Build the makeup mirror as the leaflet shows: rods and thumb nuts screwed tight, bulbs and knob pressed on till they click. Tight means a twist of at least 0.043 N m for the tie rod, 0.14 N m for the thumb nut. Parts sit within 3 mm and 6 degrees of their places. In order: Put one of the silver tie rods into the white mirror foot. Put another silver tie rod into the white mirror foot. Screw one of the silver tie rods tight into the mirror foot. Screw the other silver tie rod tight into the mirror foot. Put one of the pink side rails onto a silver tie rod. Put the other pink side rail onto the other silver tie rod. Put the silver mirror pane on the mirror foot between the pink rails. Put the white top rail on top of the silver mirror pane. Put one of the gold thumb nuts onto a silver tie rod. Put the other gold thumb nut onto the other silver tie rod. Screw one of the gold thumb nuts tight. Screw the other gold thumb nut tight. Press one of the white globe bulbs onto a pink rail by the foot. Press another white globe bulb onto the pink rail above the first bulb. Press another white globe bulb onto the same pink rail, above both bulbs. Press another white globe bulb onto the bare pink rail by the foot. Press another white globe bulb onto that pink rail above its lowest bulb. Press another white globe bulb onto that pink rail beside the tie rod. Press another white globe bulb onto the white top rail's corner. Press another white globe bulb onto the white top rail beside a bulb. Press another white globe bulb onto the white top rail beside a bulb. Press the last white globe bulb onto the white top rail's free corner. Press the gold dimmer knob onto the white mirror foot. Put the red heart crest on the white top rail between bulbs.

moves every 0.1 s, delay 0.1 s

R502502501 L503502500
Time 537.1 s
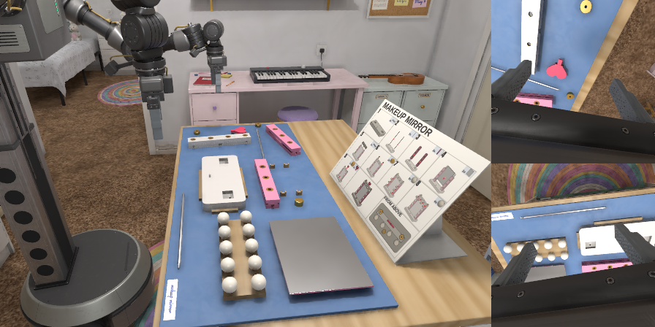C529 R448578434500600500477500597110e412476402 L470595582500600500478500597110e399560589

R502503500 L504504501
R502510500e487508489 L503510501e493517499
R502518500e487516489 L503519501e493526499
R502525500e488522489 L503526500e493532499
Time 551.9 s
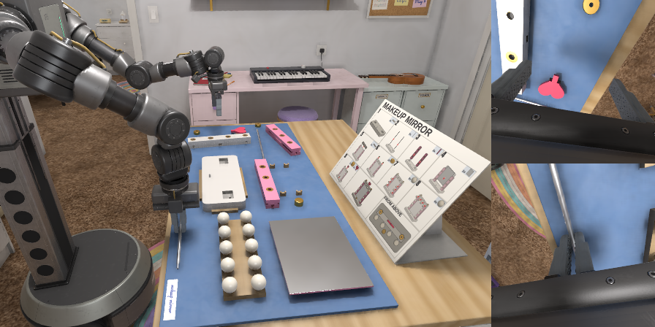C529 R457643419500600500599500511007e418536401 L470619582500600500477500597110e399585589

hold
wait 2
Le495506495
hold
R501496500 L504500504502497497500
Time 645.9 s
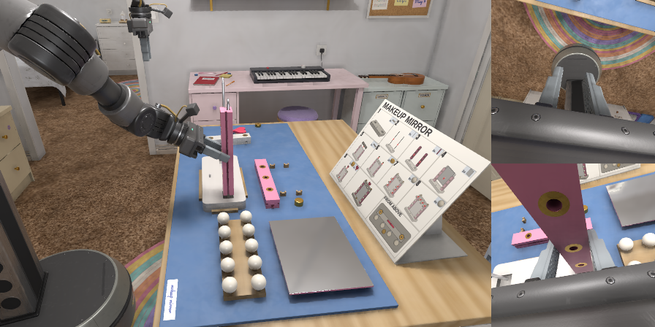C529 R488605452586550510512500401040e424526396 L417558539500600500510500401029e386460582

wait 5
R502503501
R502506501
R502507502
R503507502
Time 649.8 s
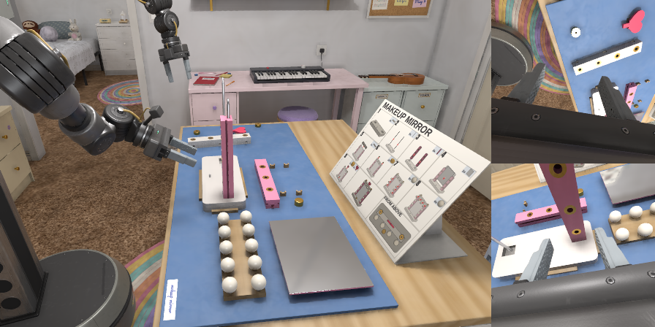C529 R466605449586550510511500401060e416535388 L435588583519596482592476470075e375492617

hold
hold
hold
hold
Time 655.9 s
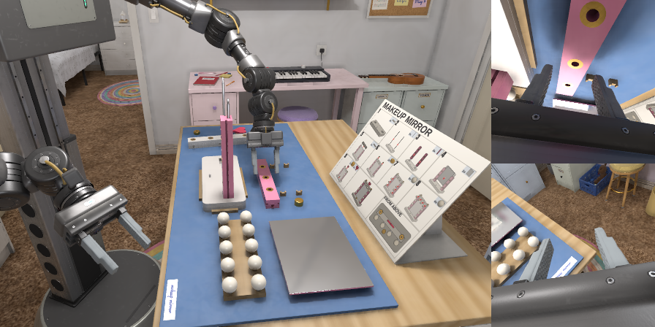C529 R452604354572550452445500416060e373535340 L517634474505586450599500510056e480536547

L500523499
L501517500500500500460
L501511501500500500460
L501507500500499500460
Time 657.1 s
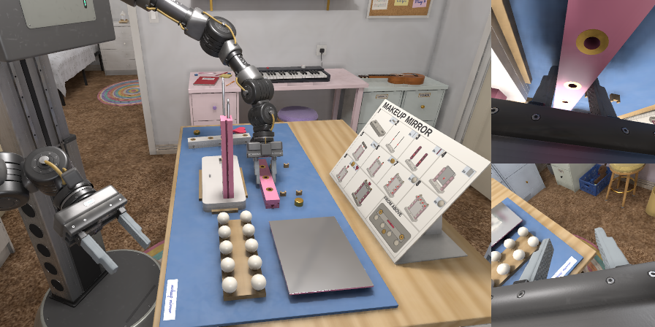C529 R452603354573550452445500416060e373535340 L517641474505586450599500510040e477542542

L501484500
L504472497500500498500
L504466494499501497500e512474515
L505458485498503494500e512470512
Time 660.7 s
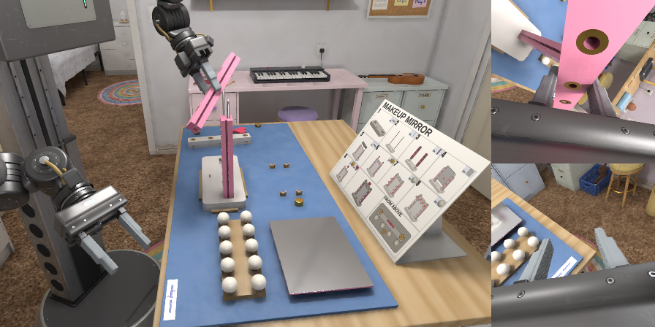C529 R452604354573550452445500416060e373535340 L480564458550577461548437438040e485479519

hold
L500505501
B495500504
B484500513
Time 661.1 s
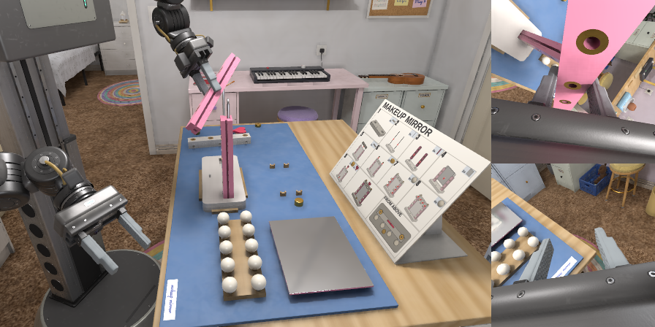C529 R452604354573550452445500416060e373535340 L480564459550577461548437438040e485479519

B471499524
R498501504 B459499534
L496501505 B450498540
B443498547
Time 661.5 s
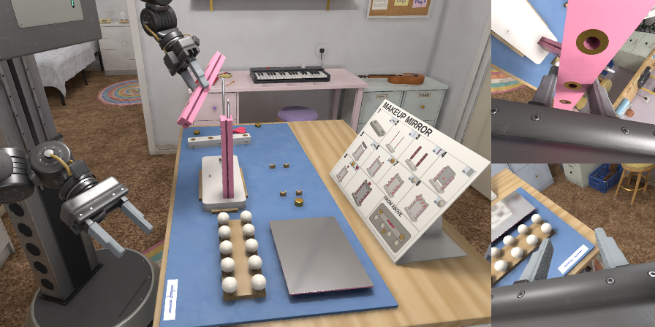C529 R449605368576550459452500412060e372535346 L468565474553577465553437442040e472480532

B439497551
B439497551
B442497549
R508504497 B447498545
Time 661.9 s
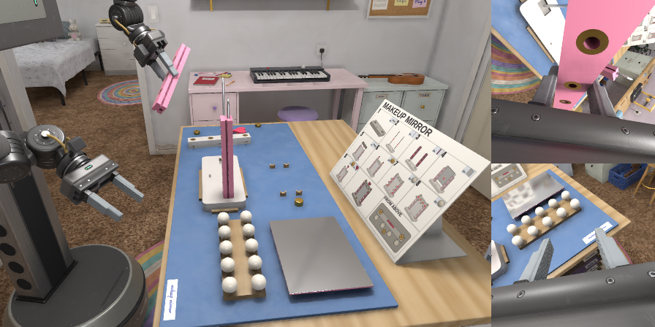C529 R440604393582550471467499406060e369535358 L443565500558577474561437452040e439481560

R504501499 B456499536
R505502498 L502501499 B465499528
B476499520
B490500508
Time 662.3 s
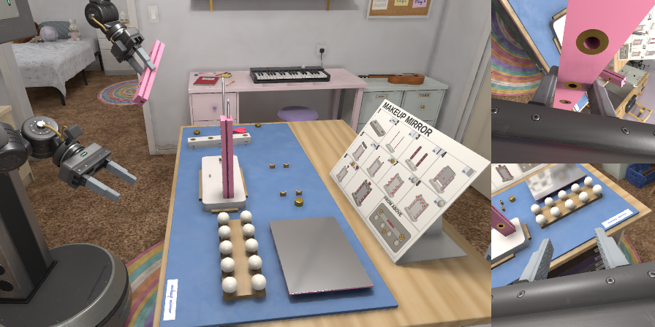C529 R433603408585549480477500403060e366535366 L423564516561576480565437459040e411481576

R509506497 L509505497
hold
hold
hold
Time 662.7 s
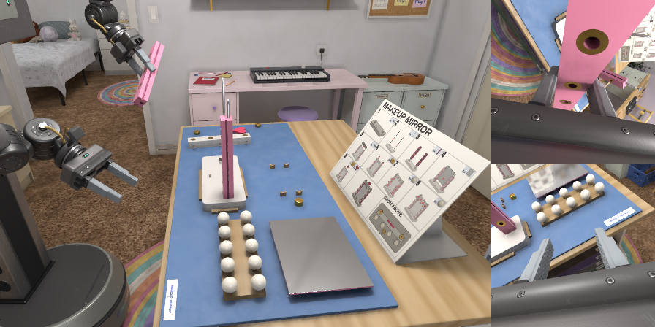C529 R434605408584550480477500403060e365535367 L424565515561577480566438458040e408482577

hold
hold
hold
hold
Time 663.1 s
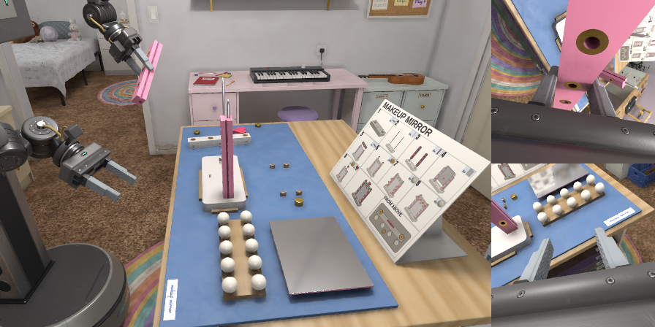C529 R433604408585550480477500403060e365534367 L423565516561577480566437459040e408482577

hold
hold
L511496499504503498500e498479483
L523490497509506495500e496468477
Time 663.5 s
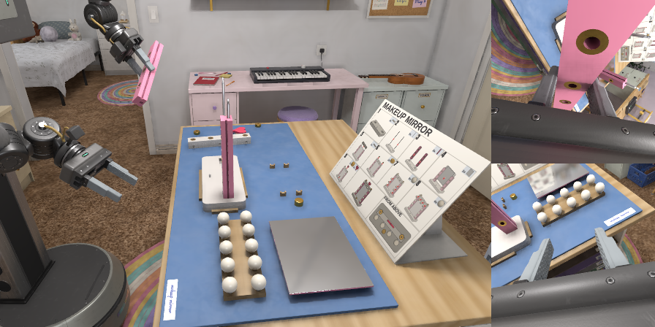C529 R433604408584550480477500403060e365535367 L424565515561577481566437458040e408482577

L537482494515509492500e494464472
L545477491519511490500e493466471
L549473490521512489500
L549471490522513489500
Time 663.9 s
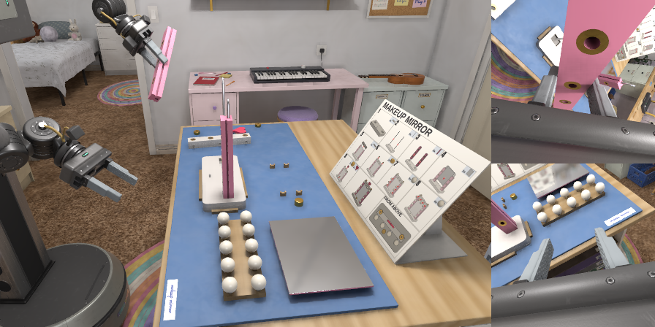C529 R433604408584550480477500403060e365535367 L439556513568573489551442436040e406472571

L548471491523512489500
L550471490524512489500
L550472490524511491500
L549472490524510492500
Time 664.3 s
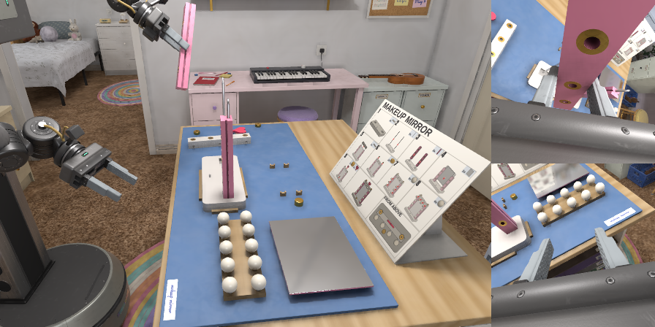C529 R433604408585550480477500403060e365535367 L458544509577564499531462413040e405466561

L547473491523509492500
L544476492521508492500
L535483493517507494500
L526491494513505496500e496497487
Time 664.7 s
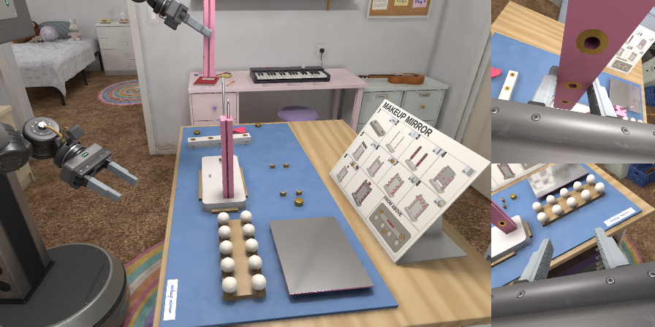C529 R433604408584550480477500403060e365535367 L476533506583555508516490402040e403464549

L517502496508503497500e500503495
L511510497504502498500e501503499
L506510499502501499500e500499501
hold
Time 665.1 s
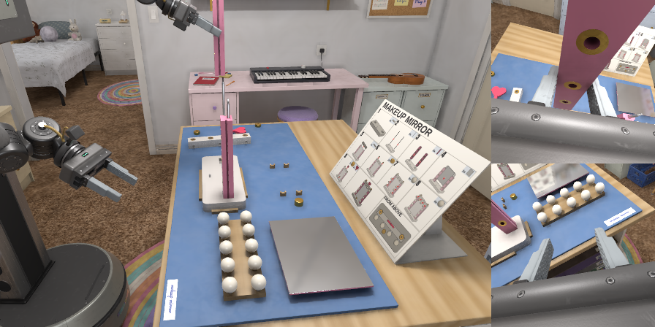C529 R433604408584550480477500403060e365535367 L482533504586551510512500401040e403468545

L502502500
hold
hold
hold
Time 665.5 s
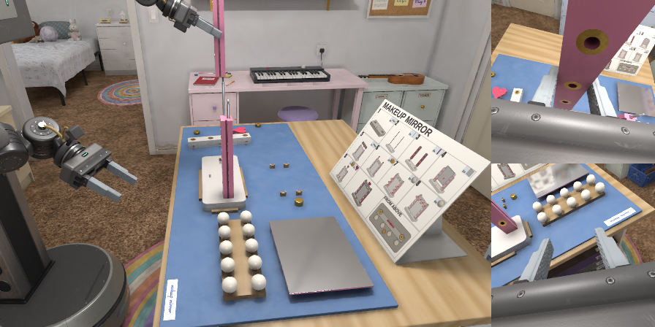C529 R433604408584550480477500403060e365535367 L482533504586550510512500401040e403469545

hold
L504501500
L504499499
hold
L503501499
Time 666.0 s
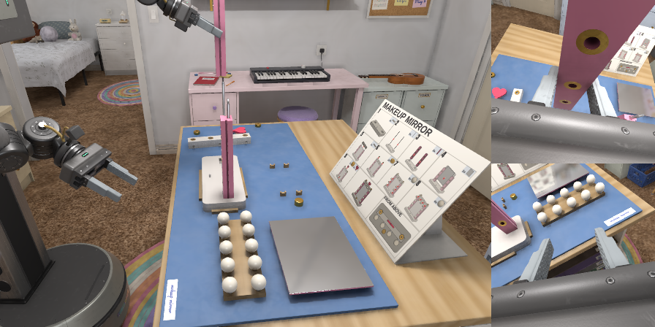C529 R433604408584550480477500403060e365535367 L482533504586551510512500401040e403469545

hold
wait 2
L502503499
L501505499
L501507499
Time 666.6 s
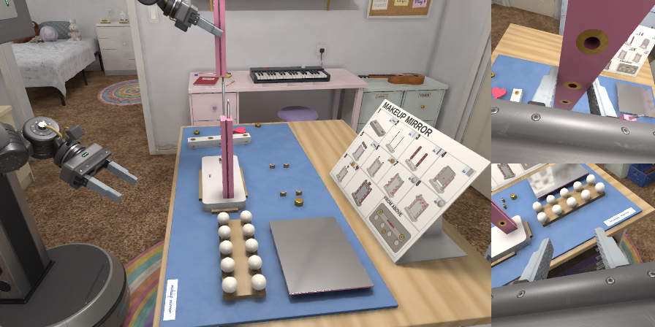C529 R433604408584550480477500403060e365535367 L482533504586551510512500401040e403469545

L502508499
L502509499
L502509500
L502508500
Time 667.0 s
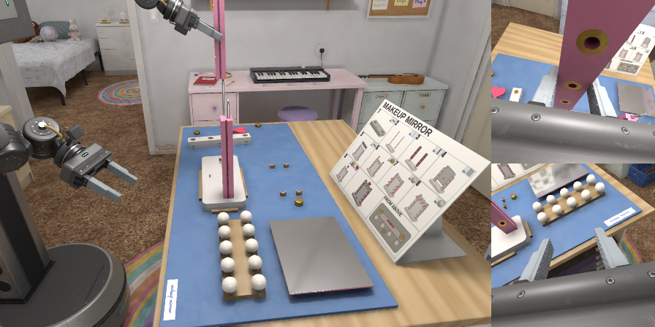C529 R433604408584550480477500403060e365535367 L482536504586550510512500401040e404470545

L502507499
L502507499
L502508499
L503508499e501499505
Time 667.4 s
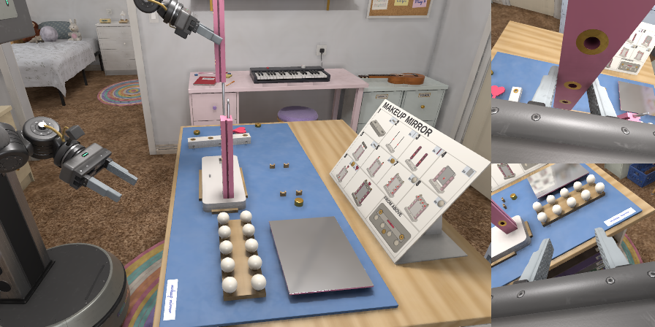C529 R433604408584550480477500403060e365535367 L482538504586551510512500401040e404472544

L503508500e502500506
L503507501e501498506
Le500494503
hold
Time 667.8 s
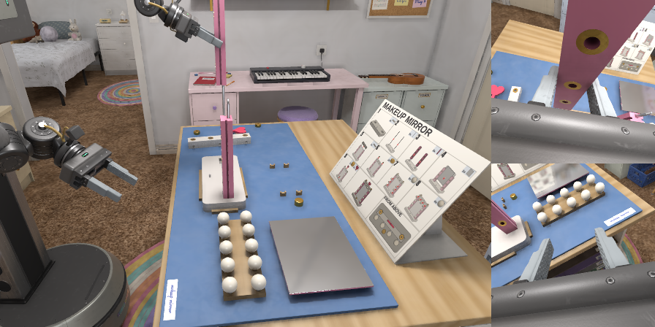C529 R433604408584550480477500403060e365535367 L482540504586550510512500401040e405475546

hold
hold
hold
L502505499
L502515499
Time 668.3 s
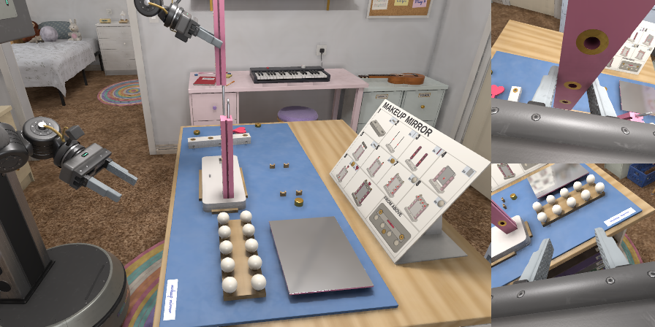C529 R433604408584550480477500403060e365534367 L482540504586550510512500401040e405475546

L503527500
L503539499
L503546498e504527501
L503549498e504532503
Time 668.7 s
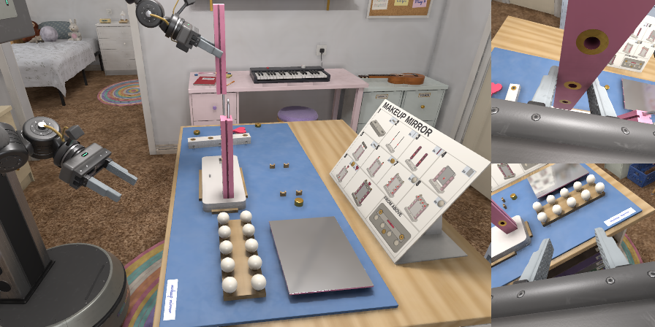C529 R433604408584550480477500403060e365534367 L482549504586551510512500401040e406482545

L502549499
L502547500e502529504
L501548500e500529503
L502550501e499532505
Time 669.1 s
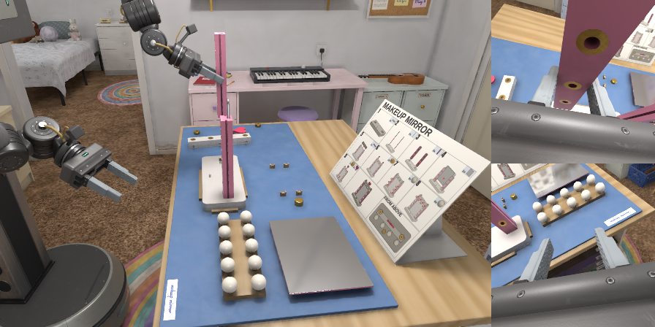C529 R433604408584550480477500403060e365534367 L482568504586551510512500401040e407497544

L503550500e497534504
L502549500e496533505
L501548499e494532502
L501544499e493529500
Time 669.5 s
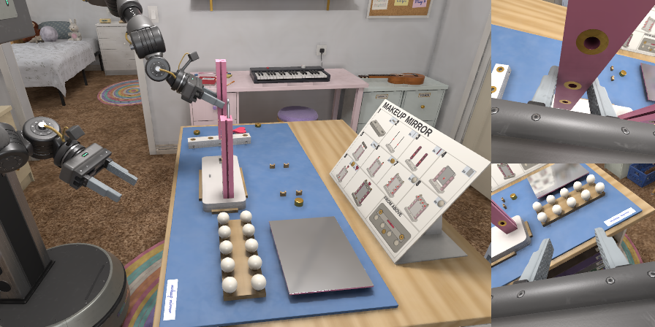C529 R433604408584550480477500403060e365534367 L482587504586550510512500401040e405514543

L501539499e494525503
L502531499e496518504
L503523499e498511506
L503514499
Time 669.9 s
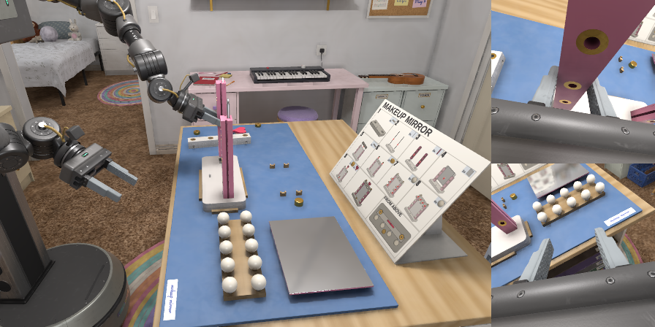C529 R433604408584550480477500403060e365535367 L482602504586550510512500401040e401527541

hold
hold
hold
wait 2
L502503499
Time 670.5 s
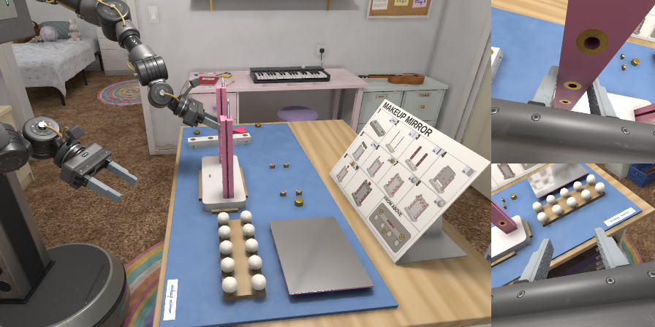C529 R433604408584550480477500403060e365535367 L482605504586550510512500401040e399530541

hold
L502504499
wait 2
L502505499
L502507499
L502509500
L503510500
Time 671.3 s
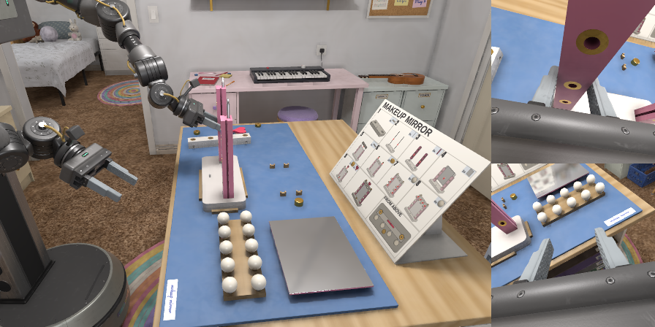C529 R433604408584550480477500403060e365535367 L482605504586550510512500401040e399530541

L503510499
L503509499
L503509499e504498510
L503509499e504499511
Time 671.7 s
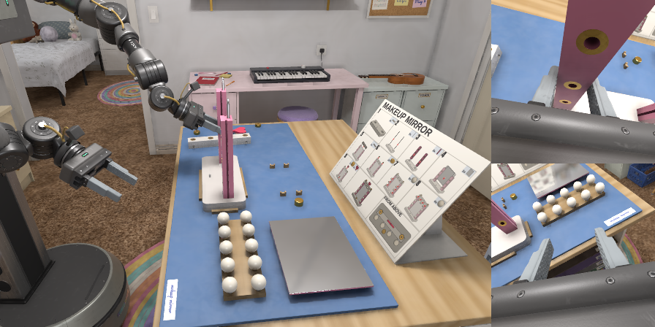C529 R433604408584550480477500403060e365535367 L482607504586550510511500401040e398532540

L503504499e507491509
hold
hold
hold
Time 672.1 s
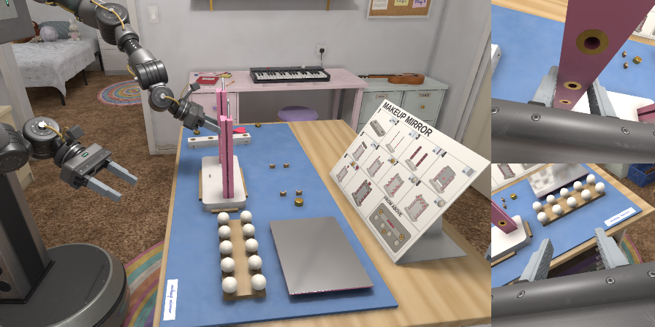C529 R433604408584550480477500403060e365535367 L482607504586550510512500401040e398533540

hold
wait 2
L503505500
hold
L503506500
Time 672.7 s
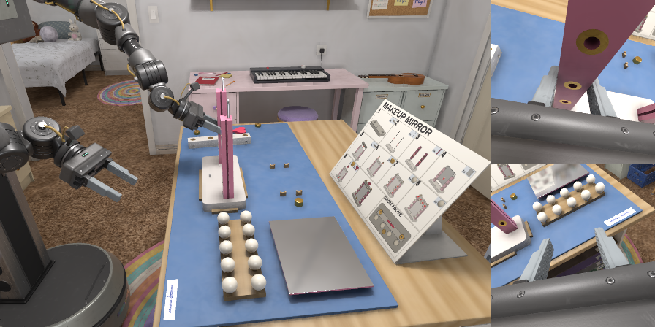C529 R433604408584550480477500403060e365535367 L482607504586550510512500401040e398532540

L504506500
hold
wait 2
L505506500
hold
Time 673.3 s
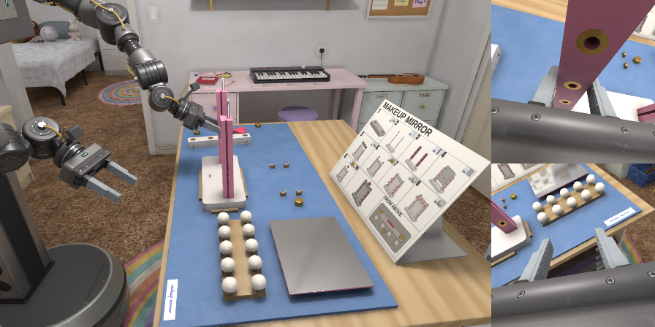C529 R433604408585550480477500403060e365535367 L482607504586550510511500401040e398533540

hold
L505505500
hold
hold
hold
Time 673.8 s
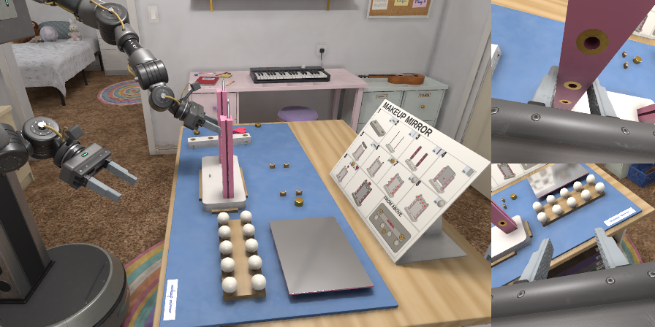C529 R433604408585550480477500403060e365535367 L482608504586551510511500401040e398533540

L503504499
hold
L503505499
hold
hold
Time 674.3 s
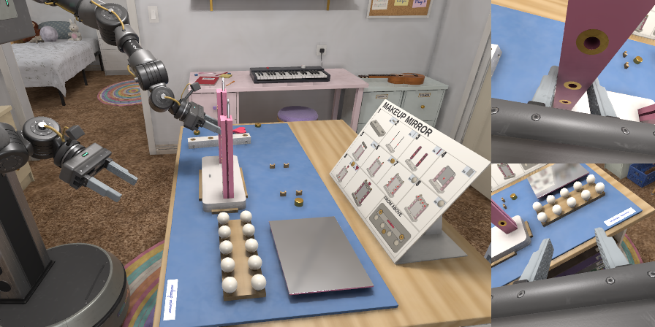C529 R433604408584550480477500403060e365535367 L482608504586550510511500401040e398533540

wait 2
L503507499
L503509499
L503510499e503500510
L504509499e503500511
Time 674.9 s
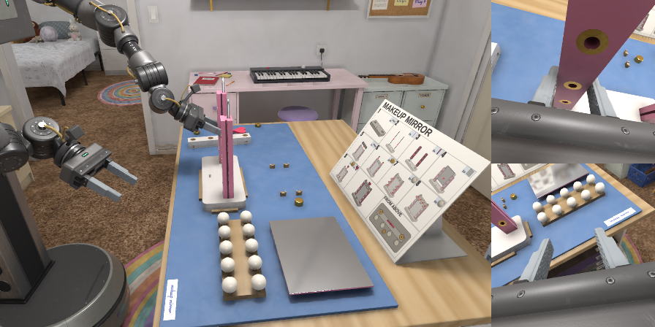C529 R433604408584550480477500403060e365535367 L482609504586550510511500401040e397534539

L504509499
L504509499
hold
hold
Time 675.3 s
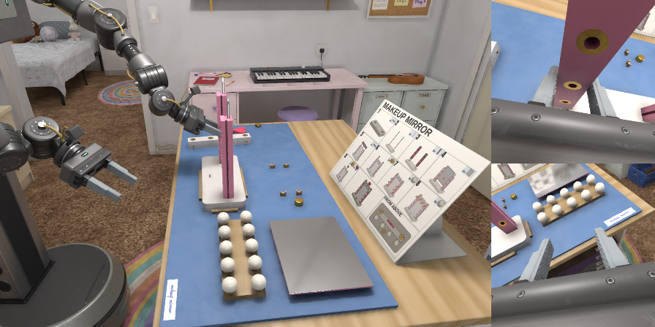C529 R433604408585550480477500403060e365534367 L482610504586550510512500401040e396536539

hold
R506497493506499499540 L503507499500500501520
R505491484513498498540
R505485473521497496540
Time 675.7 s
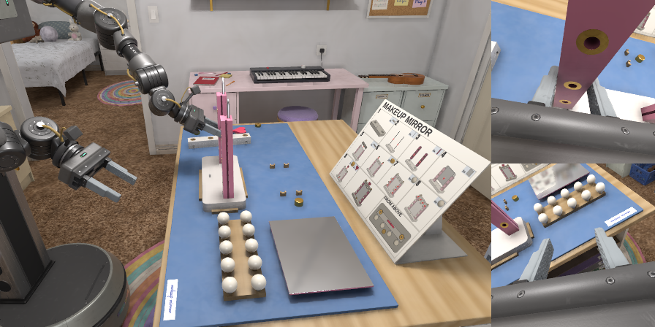C529 R434603406585550483478505403060e364533366 L482610504586550510512500401040e396536539

R505481467527496495540 L501506499
R506477463531495495533 L493499497
R506476463531495495500 L484493496
R507474462532495496500 L480490496
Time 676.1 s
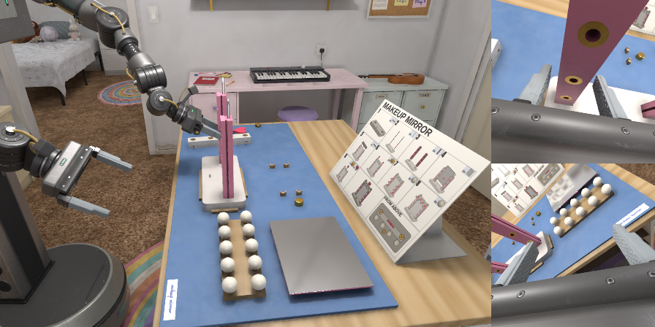C529 R435594393589546506484542411110e351521353 L479610504586551510512500401060e397535541

R506475462531494498500 L482490499
R506475461531494500500 L489486505
R505477461531493501500 L496479512
R505477461531492503500 L500468521
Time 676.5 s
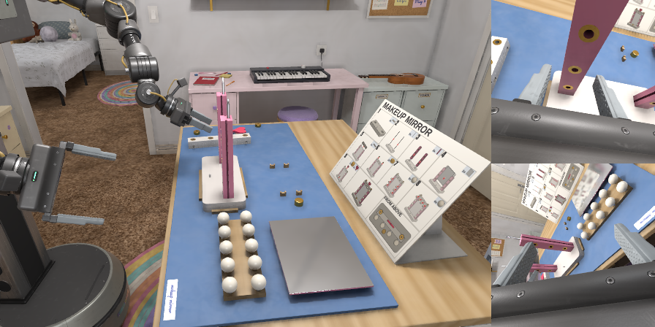C529 R437583377588535531491577437110e340514347 L472603505586551510511500401060e401530549

R504476461530492504500 L500457528
R504476463529492505500 L500451533
R504476465527492504500 L500450535e505479551
R503483472521493503500 L502451534500499501500e501484544
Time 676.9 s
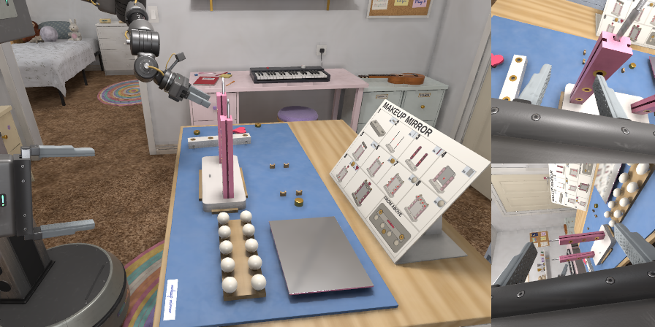C529 R438572361582522553491596474110e339516347 L470584516586551510511500401060e406520566

R503491479515495503500 L504451533
R503498488508497502500 L504452534501499500500
R503501495503499500500 L503453536e497485530
L502454535e500468523
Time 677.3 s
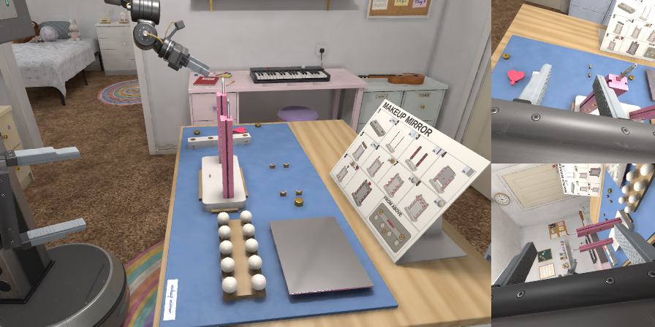C529 R439568354577515562489599491110e344526352 L469563529585551510512501401060e406512582

R502501500 L502456533e501450518
Re491490493 L502465527e499449515
L502476520e498459510
L503489511e498475504
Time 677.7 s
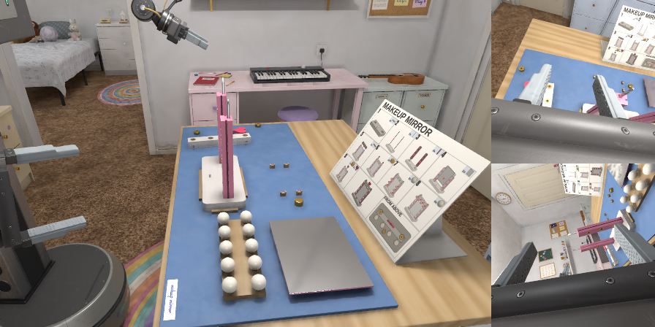C529 R438568354578514561489599491110e344527352 L468545541586550510512500401060e406497592

hold
hold
hold
R502503498
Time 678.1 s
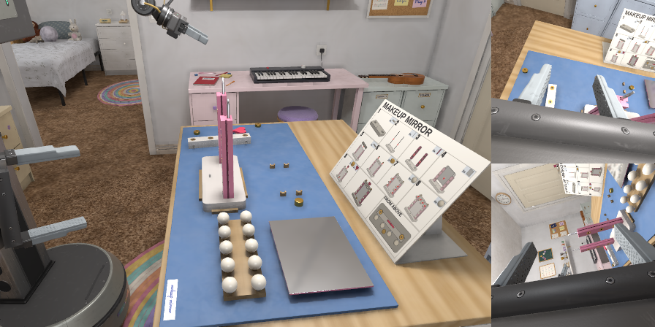C529 R439568354578514561489599491110e345527353 L468543543585551511512501401060e405492594

B501500498
B503500494
B506500486
B509500478
